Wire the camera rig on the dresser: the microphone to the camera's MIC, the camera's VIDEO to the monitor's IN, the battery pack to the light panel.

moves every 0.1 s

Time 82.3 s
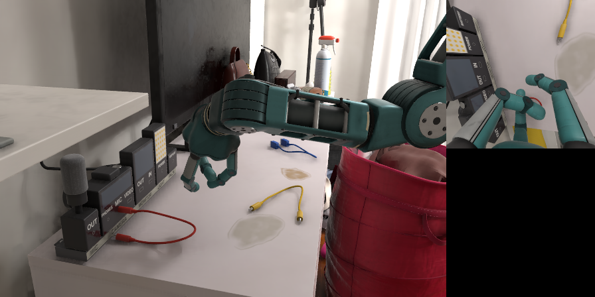C519 R489575422478589540545545423029t500529606i517510653m483510652e574536396

R470502462507465506500
R470505464505468506500
R471508466503470506500
R474510471502475505500
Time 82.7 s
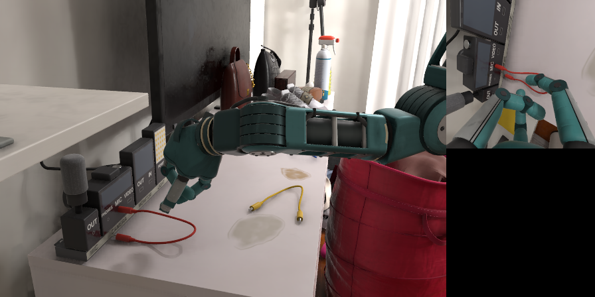C519 R476578407455584531570555454029t500529606i517510653m483510652e578538394

R479509477501480504500
R487505487500488503500
R495502496
hold
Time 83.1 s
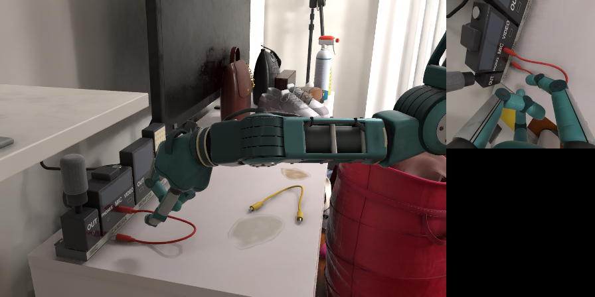C519 R471579402448582525574557465029t500529606i517510653m483510652e578538394

hold
hold
hold
R491506501500501500500
R483513502500502500500
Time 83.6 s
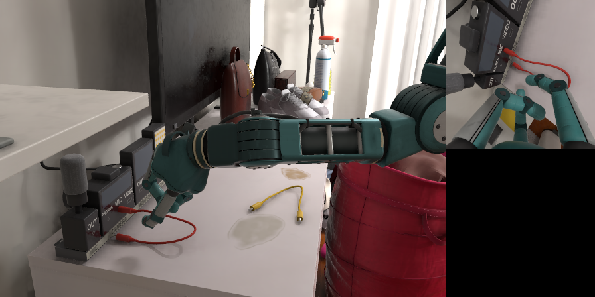C519 R468581402448582525574557464029t500529606i517510653m483510652e577537394

R478518502500502500500
R478521503500502500500
R483521506
R490519508
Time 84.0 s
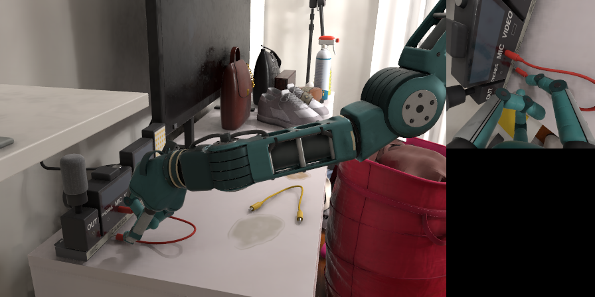C519 R460590404449582526573557463029t500529606i517510653m483510652e565531393

R495517509
R496513508
R497510505
R499508502
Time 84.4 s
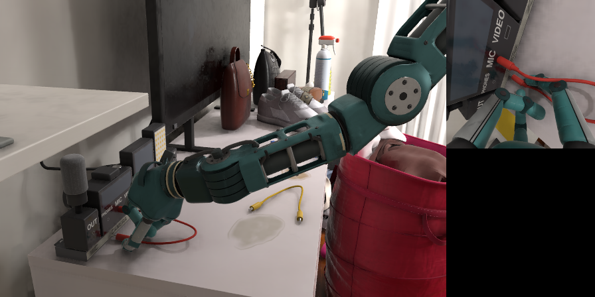C519 R459594407449582526573558463028t500529606i516509652m484509652e559527393

R500505500
Ri502501501m498501501
Ri503502502m497502502
Ri504503502m496502502
Ri494496500m506496500
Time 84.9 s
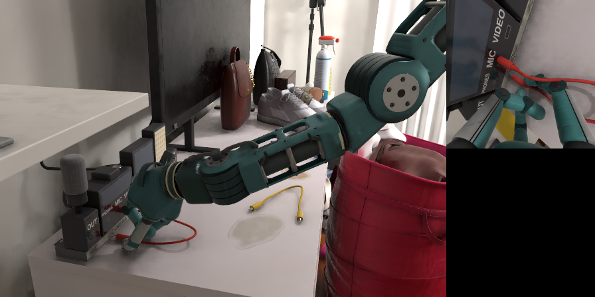C519 R459595407448582526572558463027t500529606i516509652m484509652e558526393

Ri487493493m513493493
hold
Ri492495495m508496495
R500500500m505497498
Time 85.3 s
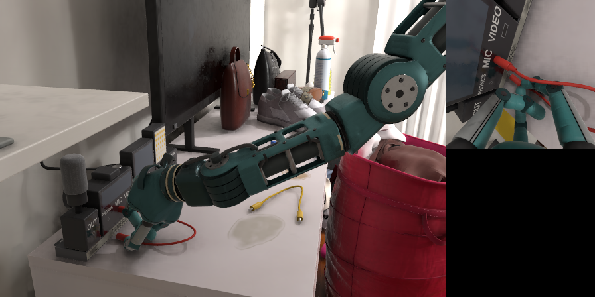C519 R459596407449582526573557463016t500529606i509505649m491505649e558526393

hold
hold
hold
hold
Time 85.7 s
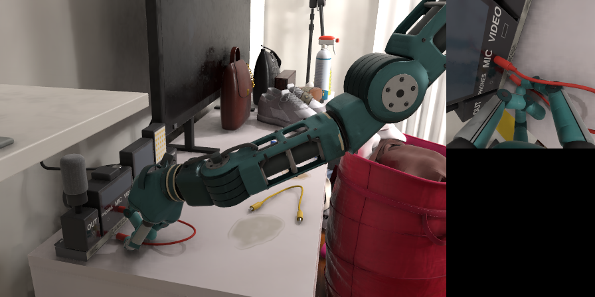C519 R459596407449582526573557463016t500529606i509505649m491505649e558526393

hold
R503498498
R505497496
R507495493
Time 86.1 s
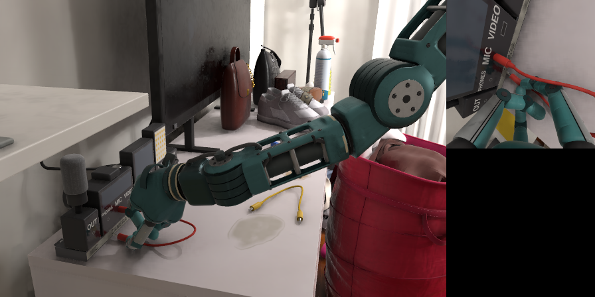C519 R460595406449582526573557462014t500529606i507504649m492504649e560528393

R508493491500499500500t500500499i494496496m505497497
R508490487500496500500i492496496m506497497
R507487483500494500500t500500501m507496497
R506484481500492500500t500500501
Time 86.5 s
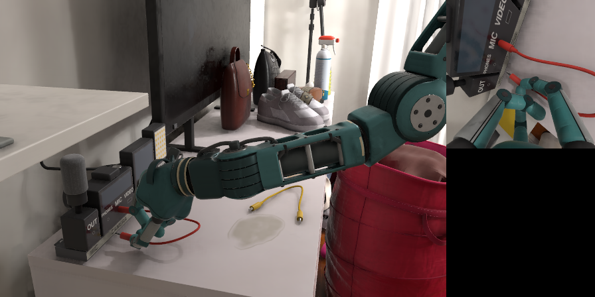C519 R463590399448582523575557467014t500529606i507504649m493504650e568533393

R504484481500492500500t500500498i492496495
R502485482500492500500t500499497
R500487485500493500500
R499492492
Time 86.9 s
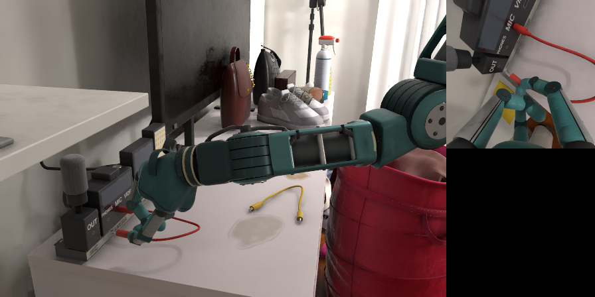C519 R464584392445582517578557475013t500528603i507504649m493504650e573535392

hold
R500500500
hold
R499500500500500499500
R491501501499500495500
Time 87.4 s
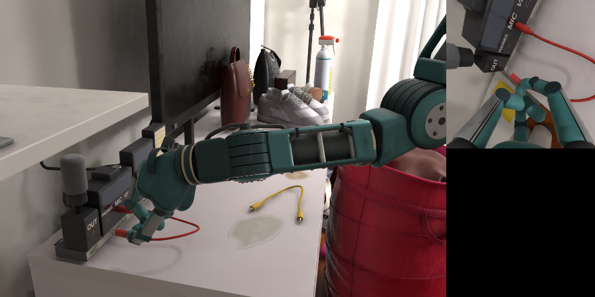C519 R464584392446583517579556475013t500528603i507504649m493504650e572535392

R483502501498500492500
R484501501498500494500
R491500501
R497500501
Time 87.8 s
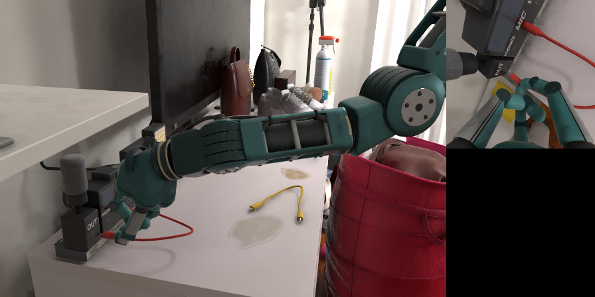C519 R458585393452587515583550474013t500528603i507504649m493504650e564530392

hold
hold
hold
R499501501500500499500
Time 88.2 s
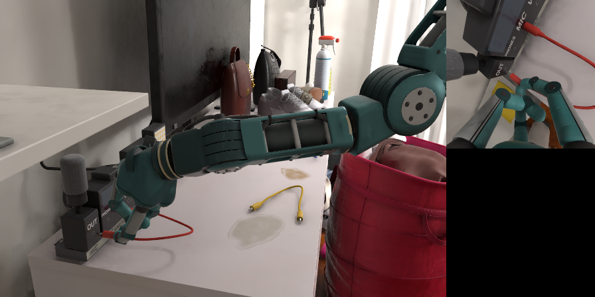C519 R458585393452587515583550474013t500528603i507504649m493504650e564530392

R497501502499500498500
R496500502
R495499502
R495500502
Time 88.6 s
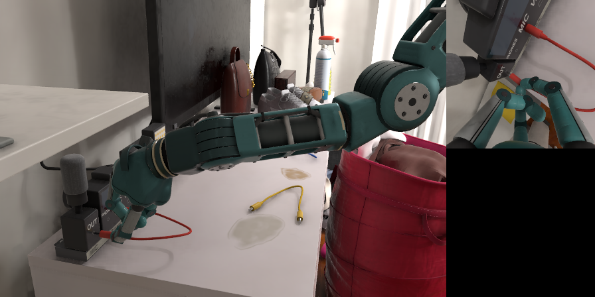C519 R457585394454587514583548474013t500528603i507504649m493504650e562528392

R495500501
hold
hold
hold
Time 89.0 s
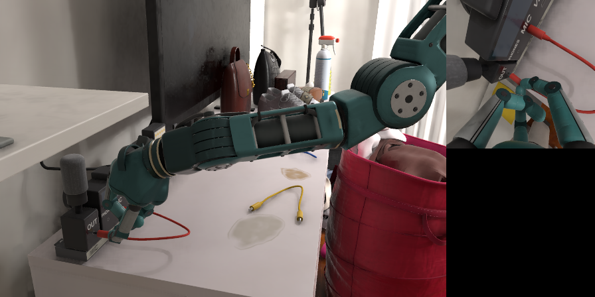C519 R456585394454587514583548474013t500528603i507504649m493504650e560527392

hold
R499500501
R498500501
R496500501
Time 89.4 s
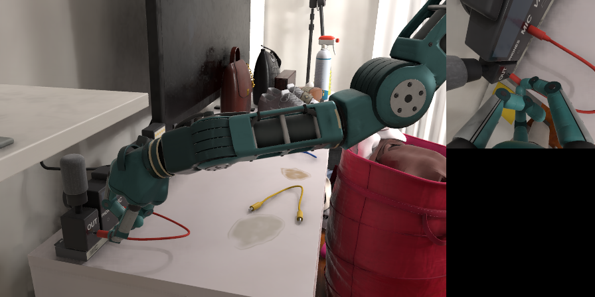C519 R456585394454588514583548474013t500528603i507504649m493504650e560527392

R495500502
R493500503
R492500502
R491499502t500500499
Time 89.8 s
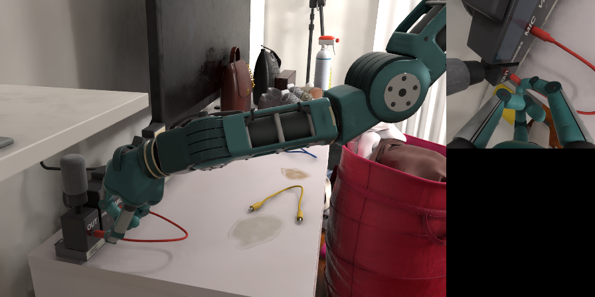C519 R454585394454588514584548474014t500528603i508505649m492505650e558525392

R490498503
R489499504
R487499504t500501501
hold
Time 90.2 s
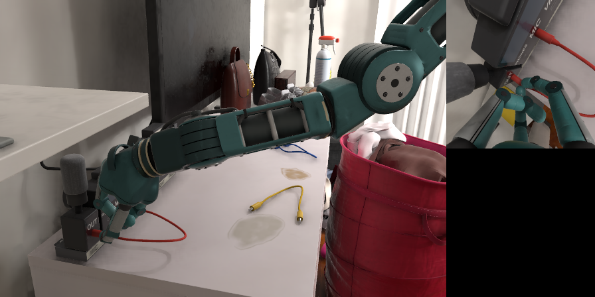C519 R452585395454588514584548474017t500529603i510506650m491505650e554522392

Rt500501502
hold
hold
hold
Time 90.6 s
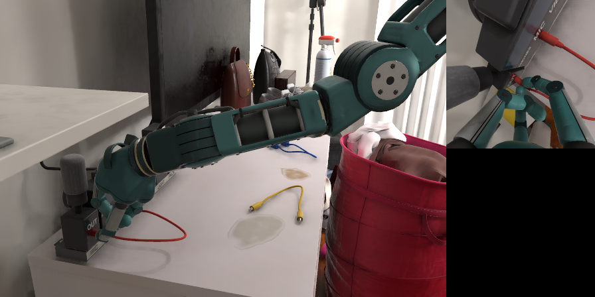C519 R450585395454588514584548474018t500529605i511506650m491505651e553521392

hold
R501500501
R502500500
hold
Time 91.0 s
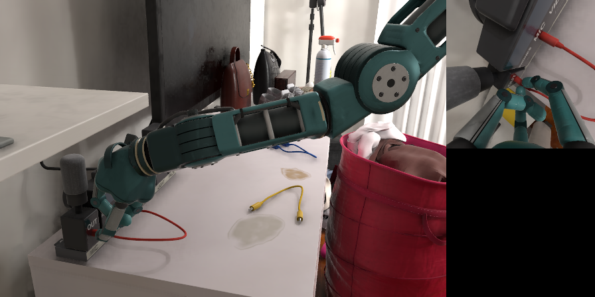C519 R450585395454587514583549474018t500529605i510506650m491505651e554522392

hold
hold
Rt500500501i506504499m494504499
hold
hold
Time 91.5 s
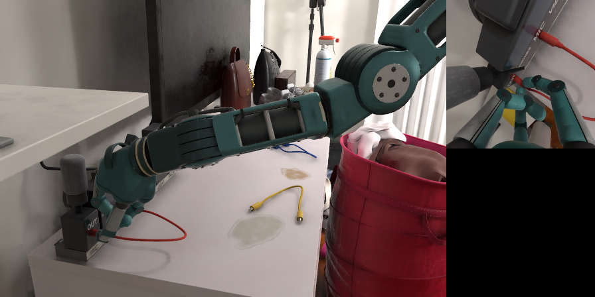C519 R451585395454587514583549474022t500529606i513507649m488507650e554522392

Rt500499498i507504500m493504500
Ri504502502m496503502
Rt500499498i501501503m498501502
hold
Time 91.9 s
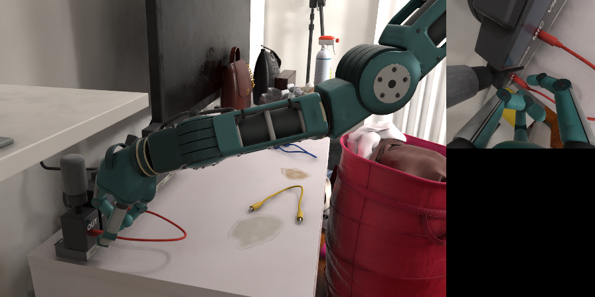C519 R451585395454587514583548474031t500529603i519511651m482511651e554522392

hold
Rt500500501
hold
Rt500501502
Rt500501502
R501499500t500501502
R501494500
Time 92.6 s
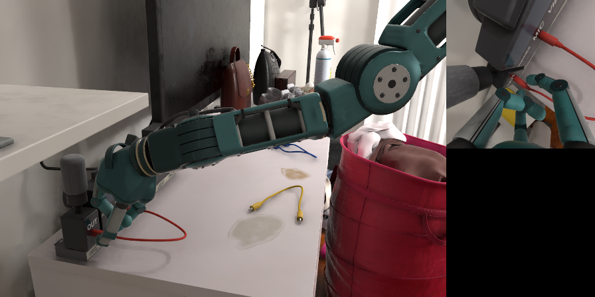C519 R451585395454587514583549474030t500529606i518510652m482510652e554522392

R502487500
R504480499
R509478501500500501500
R518478515500502505500
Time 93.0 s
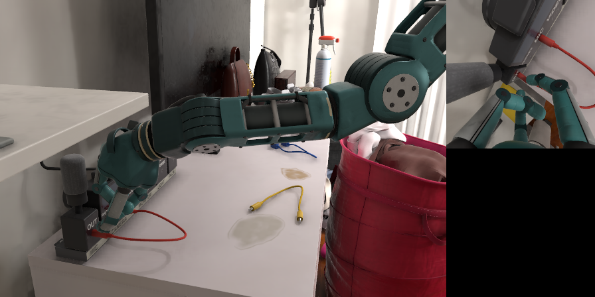C519 R453578395453587514583549474030t500530606i518510652m482510652e559526393

R529481533499503508500
R536487549499505509500
R539492556500507509500
R539496559501508507500
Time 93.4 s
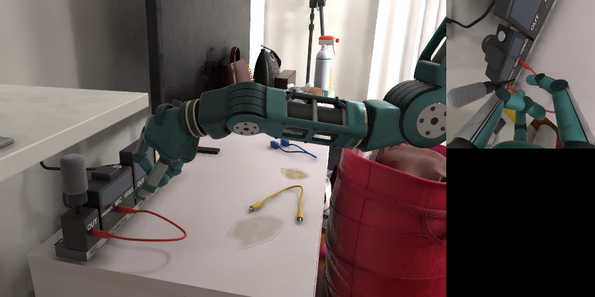C519 R466571413444581517575558468030t500530606i518510652m482510652e578538400

R539498559502509506500
R538500559502509504500
R539502558502510503500
R538502559502511502500
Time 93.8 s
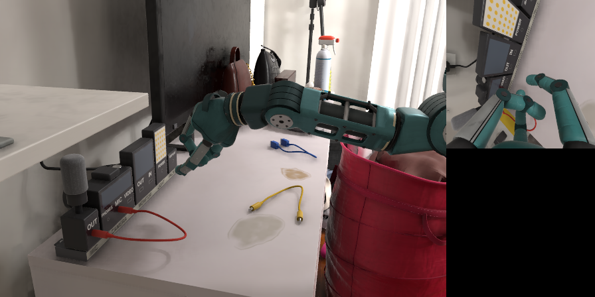C519 R483571437442577526566564460030t500530606i518510652m482510652e593543404

R538503558502512501500
R538503558502512500500
R538504557502513500500
R537505557501513499500
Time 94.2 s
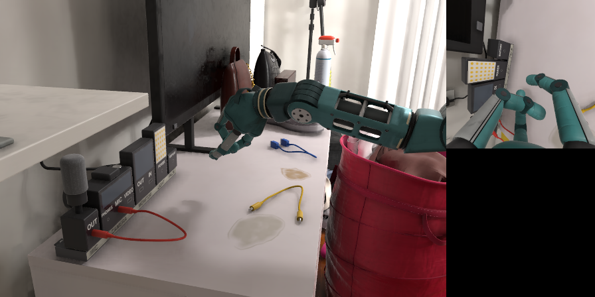C519 R499572462446576537558565451030t500530606i518510652m482510652e601544406

R537506557501513499500
R537508558501514499500
R538509557501514498500
R538509557501513498500
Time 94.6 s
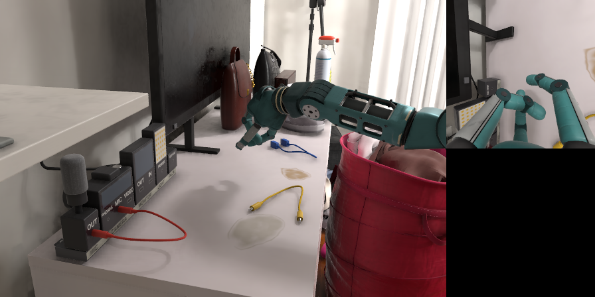C519 R515575486456576547548565441030t500530606i518510652m482510652e602544409

R538510557500513498500
R537512557499513497500
R536513556499513497500
R533513551498511497500
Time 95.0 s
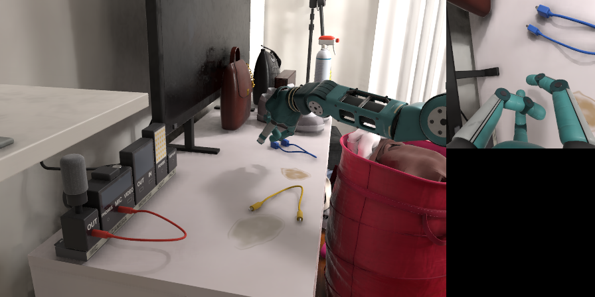C519 R531581510467578553539562432030t500530606i518510652m482510652e599543417

R529512544498509497500
R525512537497508497500
R521511530497507497500
R512506518
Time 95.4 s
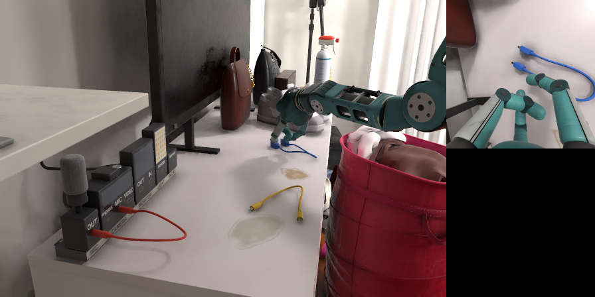C519 R542586527476582553533558425030t500530606i518510652m482510652e596539427

R504502506
hold
hold
hold
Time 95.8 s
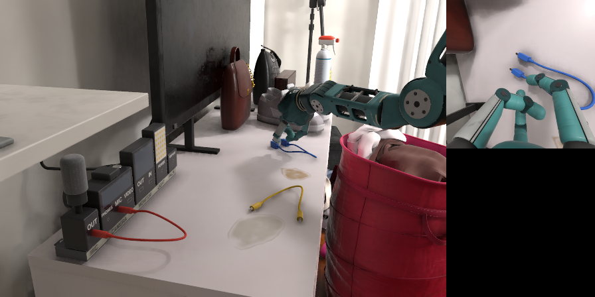C519 R543587528478582553532558425030t500530606i518510652m482510652e595539429

hold
R496502507
R492505515
R490505519
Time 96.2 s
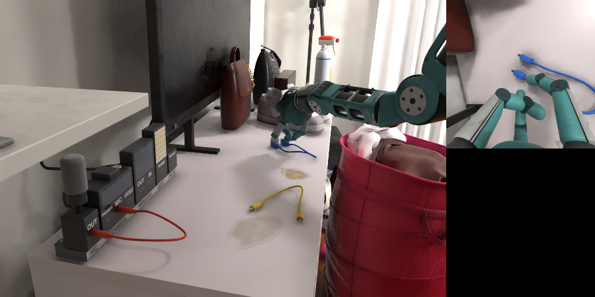C519 R542587531477582553532558425030t500530606i518510652m482510652e593537432

R492507518
R495509511
R498513504
R499513499
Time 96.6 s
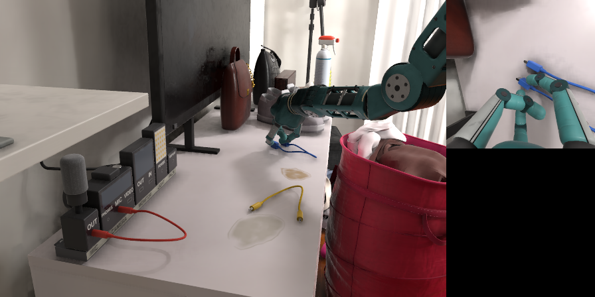C519 R539592536478582553533557425030t500530606i518510652m482510652e590533439

R497507498
R495501497
R495497497
R495495497
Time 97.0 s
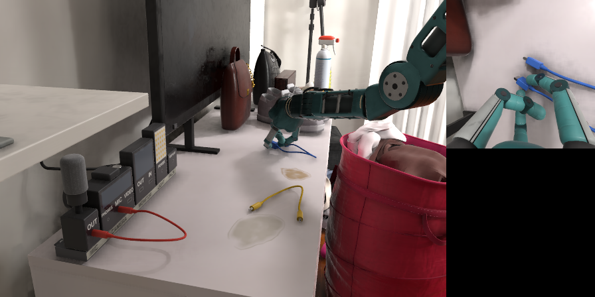C519 R538593535477582553532558425030t500530606i518510652m482510652e589533439

R494495496
R494496496
R494497496
R493497496
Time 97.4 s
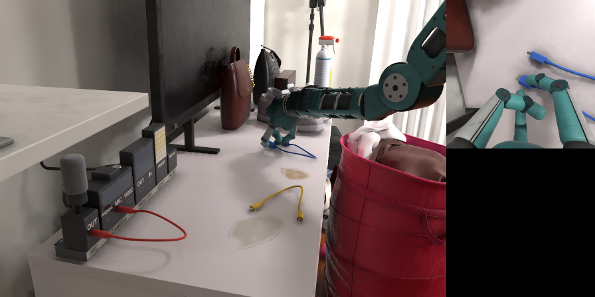C519 R535591534478582553532558425030t500530606i518510652m482510652e588533438

R493498496
R493500496
R493501496
R494500496
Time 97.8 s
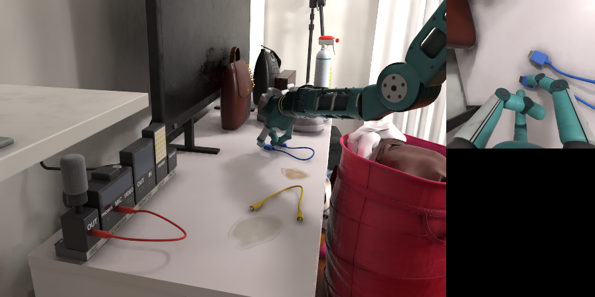C519 R532591532478582553532558425030t500530606i518510652m482510652e587533437

R497494498
R502490497
R511492492
R518496487
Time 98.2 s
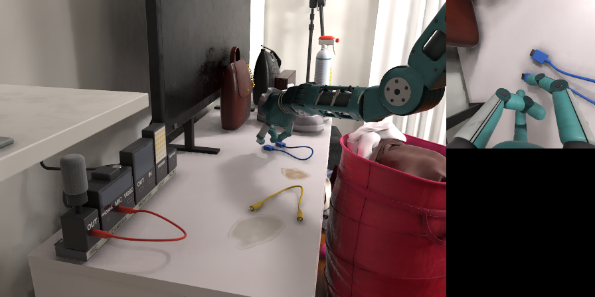C519 R533588530478582553532557425030t500530606i518510652m482510652e589535434

R521498485
R519498487
R511499492
R503500498
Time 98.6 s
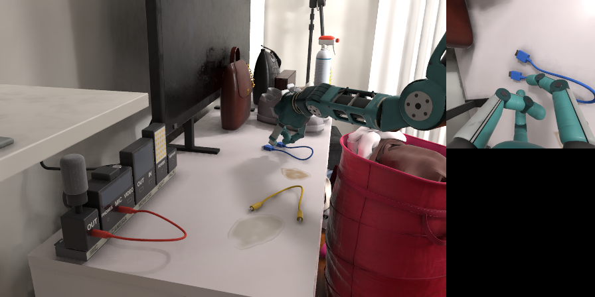C519 R540588525477582553532558425030t500530606i518510652m482510652e595539427

hold
hold
hold
R508499506500501500500
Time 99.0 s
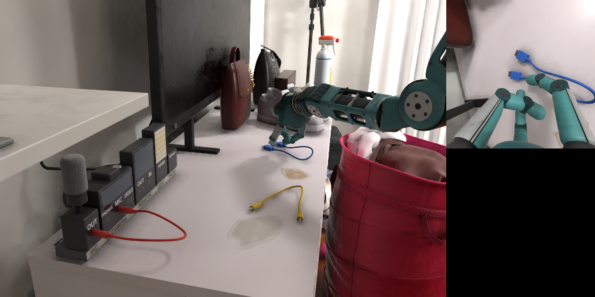C519 R540588525478582553532557425030t500530606i518510652m482510652e595539427

R516499511500502500500
R519500514500503500500
R517500513500503500500
R511500508500502500500
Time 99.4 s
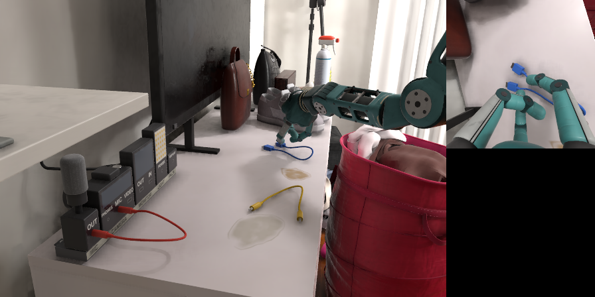C519 R547587530479582554530558424030t500530606i518510652m482510652e596539429

hold
hold
hold
R497508508
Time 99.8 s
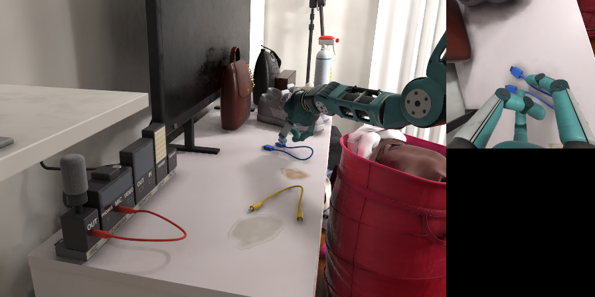C519 R548588531480582554529557424030t500530606i518510652m482510652e596539429

R495516517
R495517516500501500500
R496514509
R497510503
